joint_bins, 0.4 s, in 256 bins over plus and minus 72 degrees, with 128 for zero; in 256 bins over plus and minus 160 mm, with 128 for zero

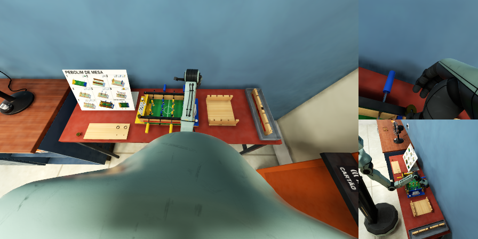R joints -3 24 100 -9 -88 12, 709 23 134, 0 -1 -100, 98 -19 0, 43, tips 19 25 148, 31 87 150, 8 87 150, -13 49 80. Torso joints 666. Base. Head 10 62. Camera 93 11 807, 46 8 -88, 17 -99 0

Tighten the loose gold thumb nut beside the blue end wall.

135 129 127 150 129 98 95 128 128 128 128 128 128 128 128 128 128 128 128 128 128 128 128 128 128
